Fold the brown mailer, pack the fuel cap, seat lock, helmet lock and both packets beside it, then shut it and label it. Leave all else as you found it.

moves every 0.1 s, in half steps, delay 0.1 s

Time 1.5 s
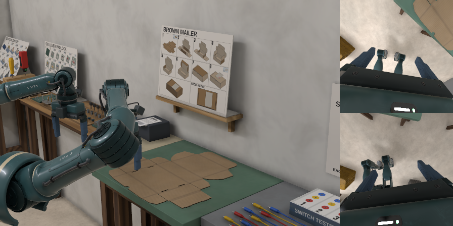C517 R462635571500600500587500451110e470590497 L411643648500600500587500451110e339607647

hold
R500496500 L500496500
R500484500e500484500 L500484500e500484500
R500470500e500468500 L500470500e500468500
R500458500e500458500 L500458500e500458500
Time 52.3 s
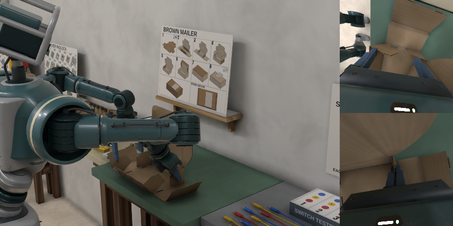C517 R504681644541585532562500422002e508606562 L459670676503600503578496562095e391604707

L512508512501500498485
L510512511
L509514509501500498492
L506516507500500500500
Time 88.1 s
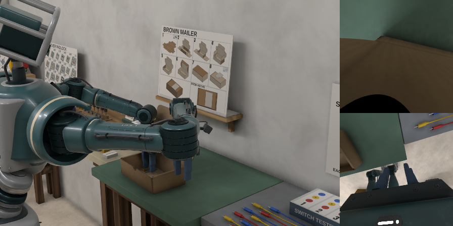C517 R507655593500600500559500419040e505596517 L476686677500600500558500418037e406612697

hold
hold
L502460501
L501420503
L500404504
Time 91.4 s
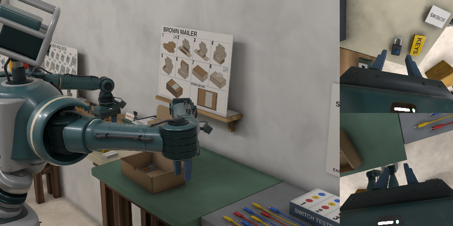C517 R507655593500600500559500419040e505596517 L429678749500600500430500429052e366608712

L501542498
L500530500500500500500
L499514502
L500504500
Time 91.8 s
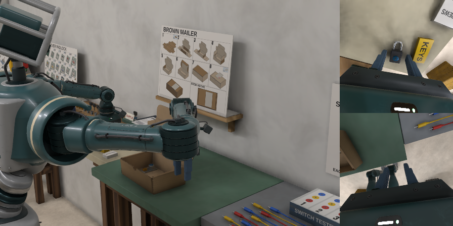C517 R507655593500600500559500419040e505596517 L429686749500600500429500429052e367611712

hold
L500500500500500500460
L499500502500500500460
L500500500500500500460
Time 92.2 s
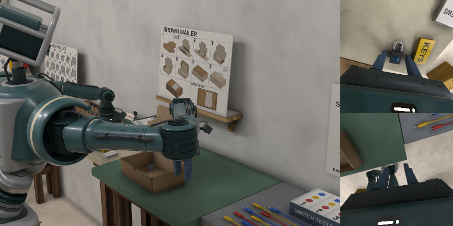C517 R507655593500600500559500419040e505596517 L429686749500600500429500429041e367611712

L500500500500500500460
hold
hold
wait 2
L502462501
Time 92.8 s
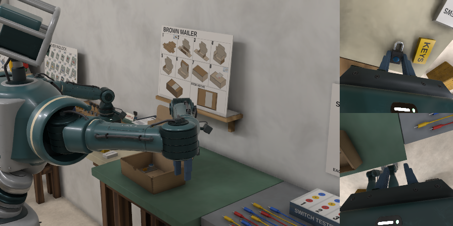C517 R507655593500600500559500419040e505596517 L429686749500600500429500429029e367611712

L503424499e491464505
L503408497500498500500e491456505
L506416487500494500500
L520438461499478502500
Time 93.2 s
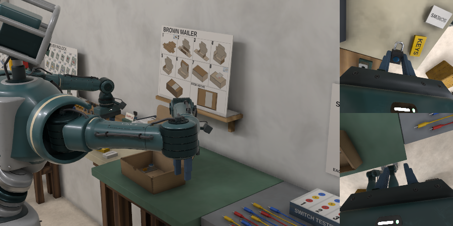C517 R507655593500600500559500419040e505596517 L430671748500600501430501428029e364603713

L539458432498464499500
L549478414500456500500
L549492408500450500500e524492500
L552500407498448499500e531494499
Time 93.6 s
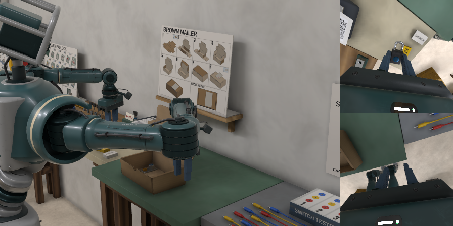C517 R507655593500600500559500419040e505596517 L438663733500600501453501412029e367601712

L554500408498450499500e539500495
L554500408497452501500e546500494
L554498408498452499500e552496492
L554498408500454500500
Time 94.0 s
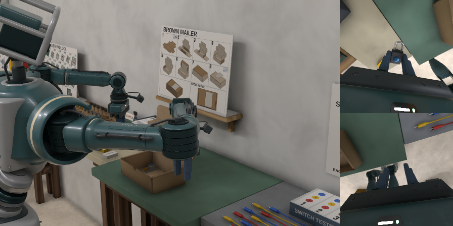C517 R507655593500600500559500419040e505596517 L450663713500600500488500401029e376600711

L555498411500456500500
L559500412498460499500
L561500416498462499500
L563500416500462500500e570498470
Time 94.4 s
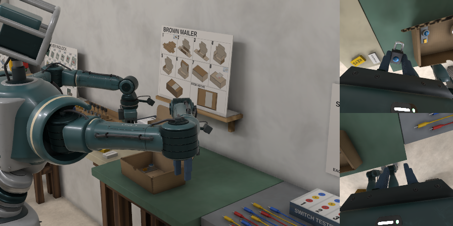C517 R507655593500600500559500419040e505596517 L461663695500600500517500401029e387601708

L563498416500464500500e575494463
L564498419501464498500
L560500424501466498500
L549516434500472500500
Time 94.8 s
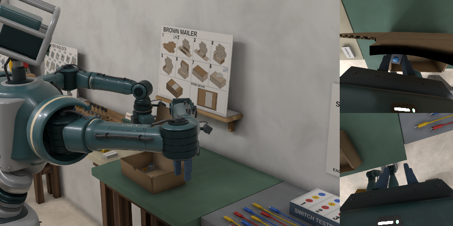C517 R507655593500600500559500419040e505596517 L476663675500600500546500411029e407601697

L536534448500478500500
L519552471
L505564489
L499570497498500499500e500530496
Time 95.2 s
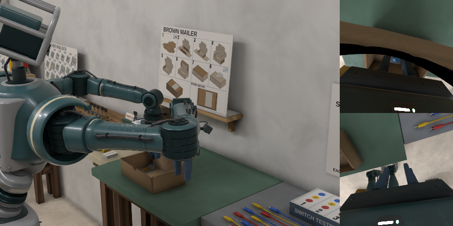C517 R507655593500600500559500419040e505596517 L482670666500600501557501418029e413605692

L498566499
L498550499
L500532500501500498514
L502516501501500498510
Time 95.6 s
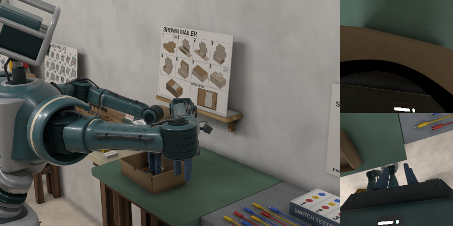C517 R507655593500600500559500419040e505596517 L482684665500600500557500418031e414613691

hold
hold
hold
hold
L498460499
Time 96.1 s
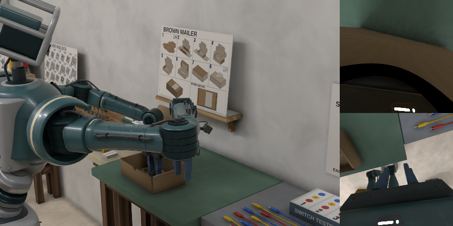C517 R507655593500600500559500419040e505596517 L482686665500600500557500418039e414613690

L498420499
L497404503e494446513
L491412511
L467436536499498502500
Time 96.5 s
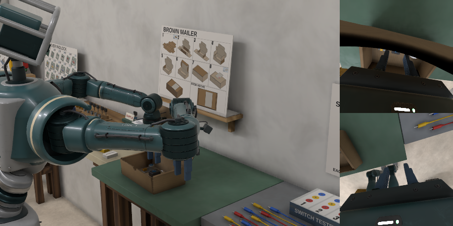C517 R507655593500600500559500419040e505596517 L481667666501600500557500418039e412603694

L441466559
L431486572500498500500
L432494575500498500500e423492547
L429500576e421492540
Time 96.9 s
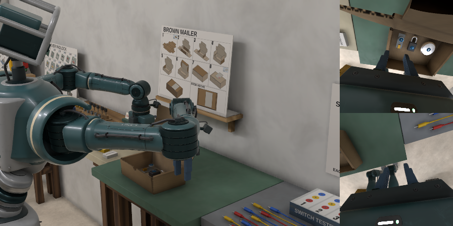C517 R507655593500600500559500419040e505596517 L468662681501600500559500419039e396600704

L429502576499496502505e419496534
L427504575e420500528
L427506575502496501505e418502523
L427506575502494501500e420502517
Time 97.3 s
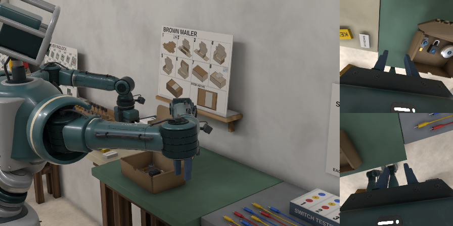C517 R507655593500600500559501419040e505596517 L452663698501600500561500421047e378600711

L427506575499494502509e422500514
L427508575499492502500e424500508
L432510570500492500500
L457508542
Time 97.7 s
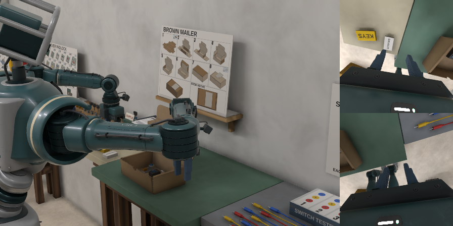C517 R507655593500600500559500419040e505596517 L436665714500600500565500424056e361601713

L485504513
hold
hold
hold
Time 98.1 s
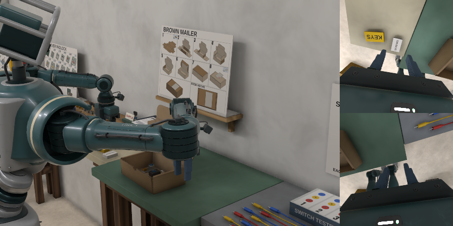C517 R507655593500600500559500419040e505596517 L434665715500600500565500424056e359601713

hold
L500524500
L502548501
L501558503
L501558503
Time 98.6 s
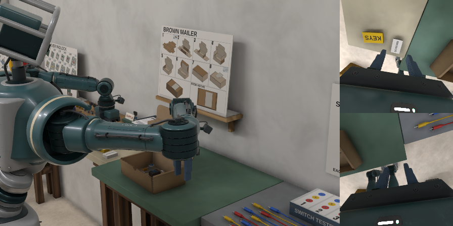C517 R507655593500600500559500419040e505596517 L434672716500600500565500424056e361604713

L500556500
L501552498
L500540500
L500528500e509504500
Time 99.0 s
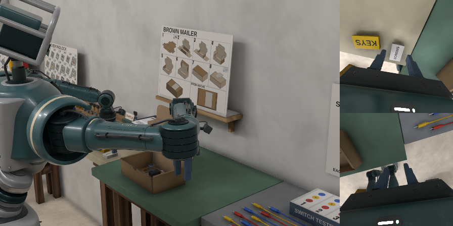C517 R507655593500600500559500419040e505596517 L435684716500600500565500424056e362609712

L500516500
L502504501
hold
L500500500500500500495
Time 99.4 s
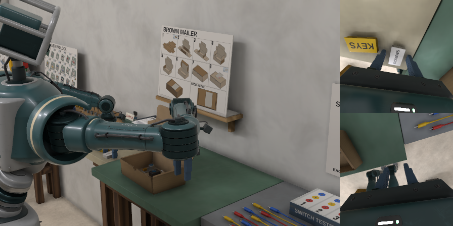C517 R507655593500600500559500419040e505596517 L435687716500600500565500424056e363608712

hold
L500500500500500500495
L500500500500500500495
L500500500500500500495
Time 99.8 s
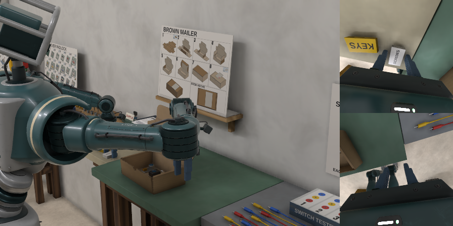C517 R507655593500600500559500419040e505596517 L435687716500600500565500424046e363608712

L500500500500500500495
L500500500500500500495
L500500500500500500495
L500500500500500500495
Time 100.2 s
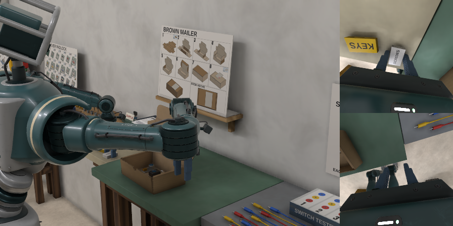C517 R507655593500600500559500419040e505596517 L435687716500600500565500424036e363608712

L500500500500500500495
L500500500500500500495
hold
L500500500500500500495
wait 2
L500462500
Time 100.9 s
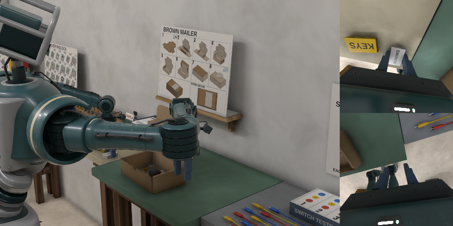C517 R507655593500600500559500419040e505596517 L435687716500600500565500424033e363608712

L500424500
L501406498
L509412491500502500500
L532432468500504500500
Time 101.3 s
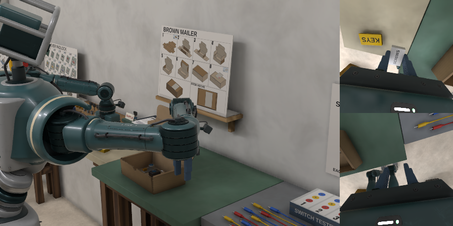C517 R507655593500600500559500419040e505596517 L435671715501600500565500424033e361604713

L552458442501506503500e553480499
L564480424499508502500e570488496
L566494415500506500500e575494489
L561498411500504500500
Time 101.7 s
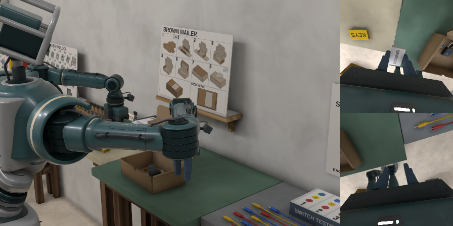C517 R507655593500600500559500419040e505596517 L448663700500600500561501421033e374600711

L557496410500504500500
L554498408498504499500
L549500408499504497500
L548502407e572498471
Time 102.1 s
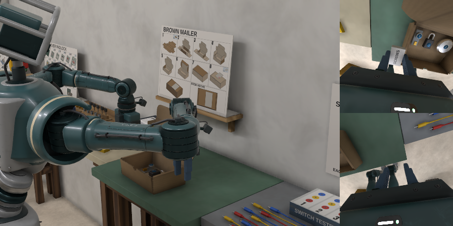C517 R507655593500600500559500419040e505596517 L460662679500600500559500419033e390601707

L549506408500502500500e574498465
L546520422
L535538441500502500500
L518554469
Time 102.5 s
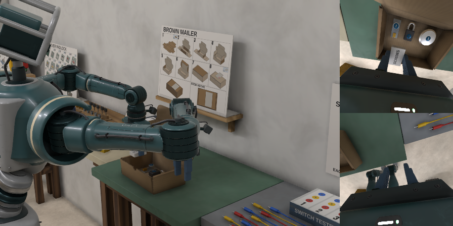C517 R507655593500600500559500419040e505596517 L469667662500600501558501418033e405603699

L505566489
L500568500
L500564500
L498550499e502522495
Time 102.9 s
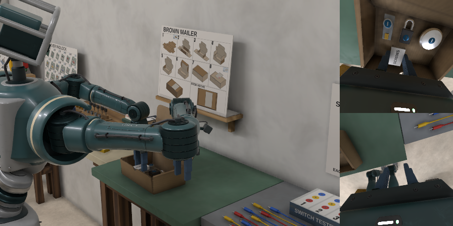C517 R507655593500600500559500419040e505596517 L470681661500600501558501418033e406610697

L498532499500500500514e502512496
L500514500500500500510e501506498
hold
hold
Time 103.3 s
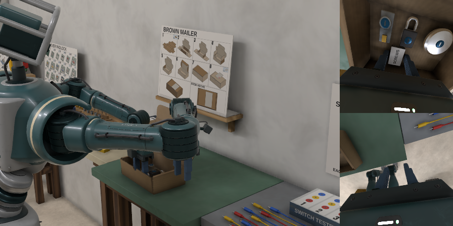C517 R507655593500600500559500419040e505596517 L470686661500600501558501418043e407612696

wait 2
L500462500
L500424500
L499406502e490448513
L494412508e488450512
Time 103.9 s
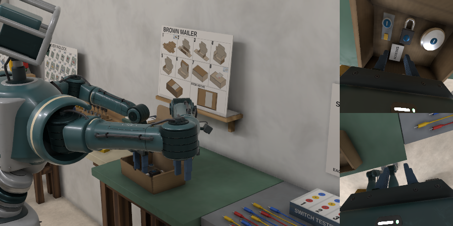C517 R507655593500600500559500419040e505596517 L470677661500600501558501418043e406608698

L483436534500498500500e468462523
L468464562500494500500
L458484580500492500500
L456496585500492500500
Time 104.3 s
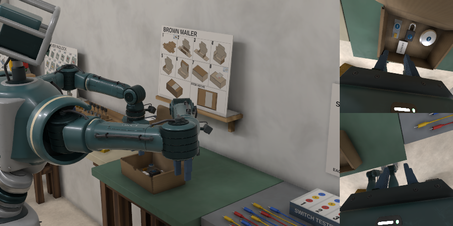C517 R507655593500600500559500419040e505596517 L465663671500600501560500420043e396600704

L455502587499494502500
L454502589499492502504
L452502588500490500500e431498522
L450502587500490500507e435496517
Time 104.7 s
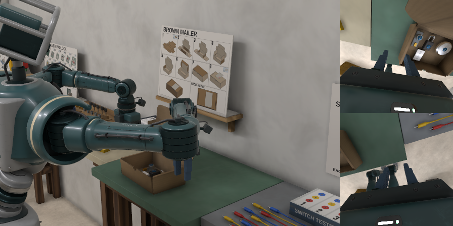C517 R507655593500600500559500419040e505596517 L455663690500600500565500424047e381600710

L449502585500492500500e437496514
L448504584500490500510
L445504581500488500500
L442506577502488501513
